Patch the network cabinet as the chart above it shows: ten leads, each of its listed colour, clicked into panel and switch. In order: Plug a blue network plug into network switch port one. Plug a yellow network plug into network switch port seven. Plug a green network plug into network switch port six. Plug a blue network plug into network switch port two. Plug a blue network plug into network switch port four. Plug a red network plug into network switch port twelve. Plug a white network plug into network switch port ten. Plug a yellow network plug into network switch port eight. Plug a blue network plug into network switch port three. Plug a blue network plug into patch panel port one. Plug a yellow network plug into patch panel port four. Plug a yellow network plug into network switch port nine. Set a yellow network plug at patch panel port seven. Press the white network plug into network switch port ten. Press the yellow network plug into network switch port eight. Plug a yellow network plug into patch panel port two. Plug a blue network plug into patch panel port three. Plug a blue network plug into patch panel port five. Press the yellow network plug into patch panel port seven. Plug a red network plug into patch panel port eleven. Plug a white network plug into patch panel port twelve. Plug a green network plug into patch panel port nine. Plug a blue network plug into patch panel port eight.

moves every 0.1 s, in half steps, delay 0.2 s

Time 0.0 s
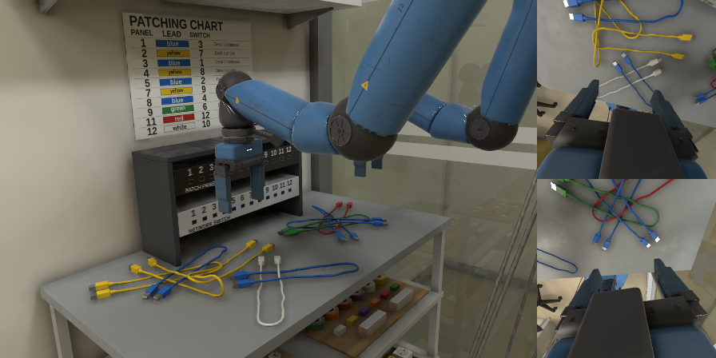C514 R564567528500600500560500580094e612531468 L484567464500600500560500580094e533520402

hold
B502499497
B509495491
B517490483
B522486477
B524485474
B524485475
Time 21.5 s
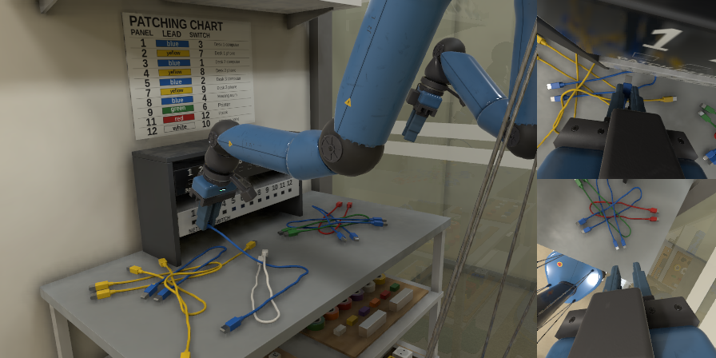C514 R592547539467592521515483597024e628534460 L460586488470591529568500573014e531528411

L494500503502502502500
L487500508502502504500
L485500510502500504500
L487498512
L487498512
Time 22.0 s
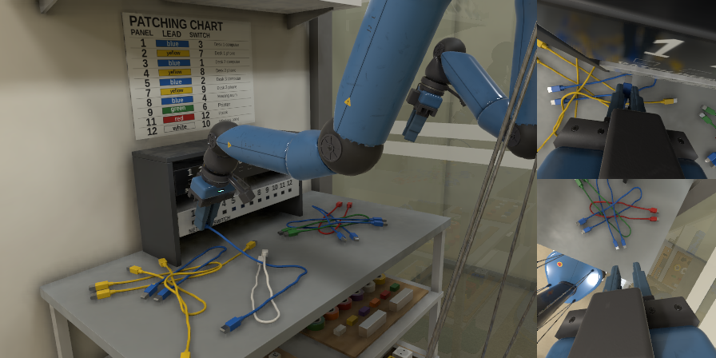C514 R593547538467592521515483597024e628534460 L458586489468590530569500573014e530527412

L487498512
L485500512
L484500514
L486500514
hold
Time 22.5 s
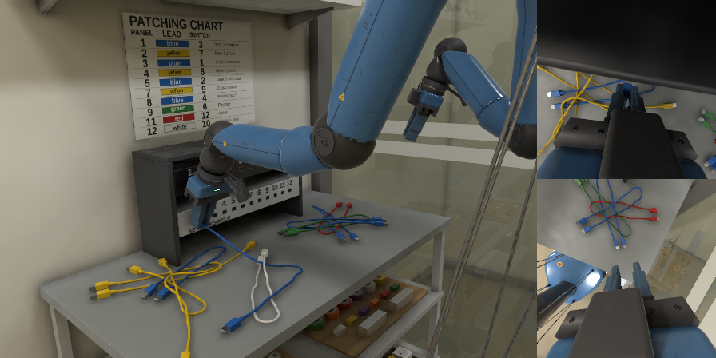C514 R593547538467592521515483597024e628534460 L456586491468590530569500573014e527525415

L498500502
L503500496
L505500495
hold
hold
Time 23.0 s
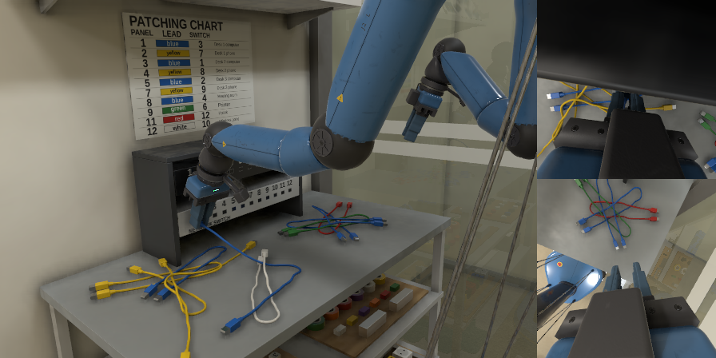C514 R592547539467592521515483597024e628534460 L455586491467590530569500573014e528526414

L506498497500500498514
L506498497500500498510
hold
hold
L504498498
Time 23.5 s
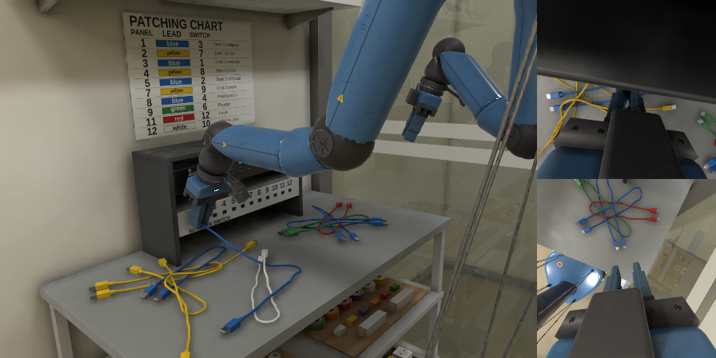C514 R592547539467592521515483597024e628534460 L456586491468590530568500573019e528526414

hold
L500498498
L507480493
L518464482498504500500
L544472461496520497500
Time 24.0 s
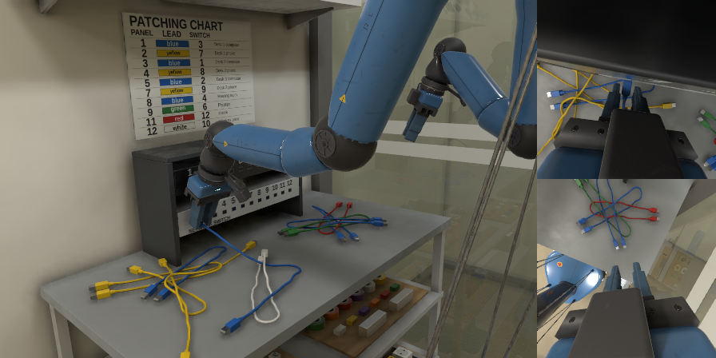C514 R593547539467592521515483597024e628534460 L457584490468590530569500573024e529527412

L568488444493538495500
L577504436491550493500
L577516436487558491500
L577522438487560493500
L577524438487558495500
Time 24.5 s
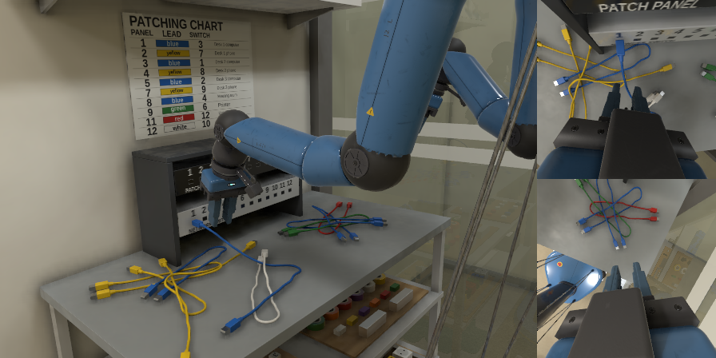C514 R593547538467592521515483597024e628534460 L474582475484593532590501543024e539532400

L576532443487552495500
L567540454488544497500
L540542477492526499500
L514538498
L500524504
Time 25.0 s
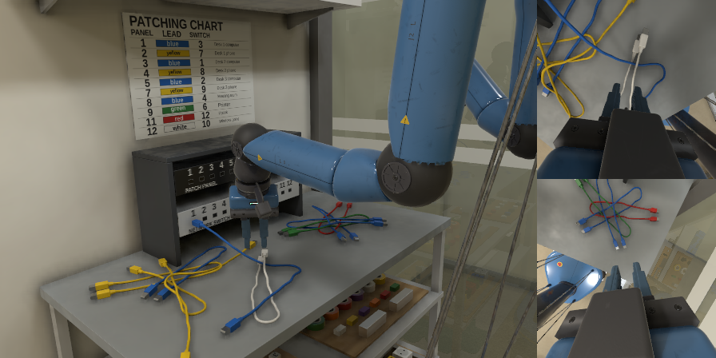C514 R593547538467592521515483597024e628534460 L492591462499597526600501501024e548534390

hold
hold
hold
L494520501500506500491
L488544501500512500500
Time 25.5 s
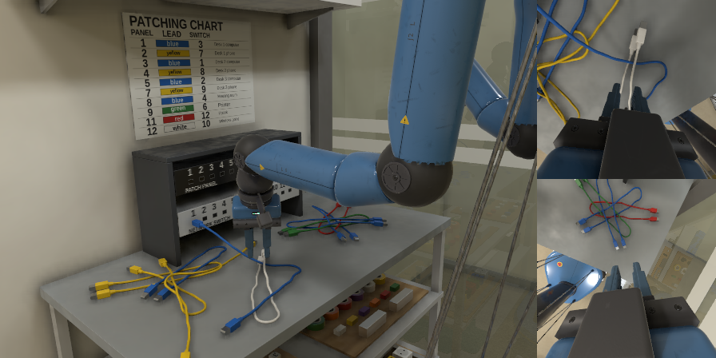C514 R593547538467592521515483597024e628534460 L491594463500597526600500500024e548534391

L488552503502510500500
L493548507502506500500
L497538508
L501528506
L502516502
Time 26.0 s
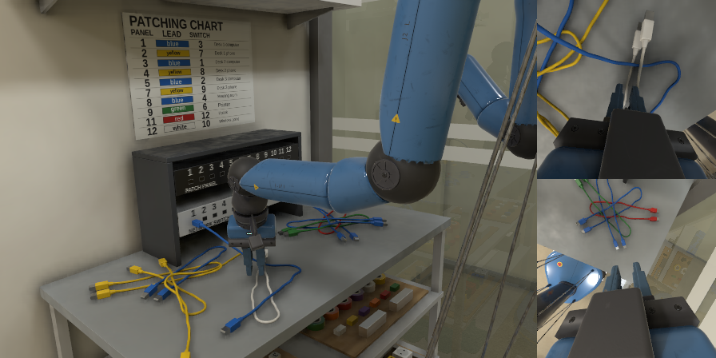C514 R592547539467592521515483597024e628534460 L489606464502596526600500494015e544534394

L500504500
hold
hold
hold
hold
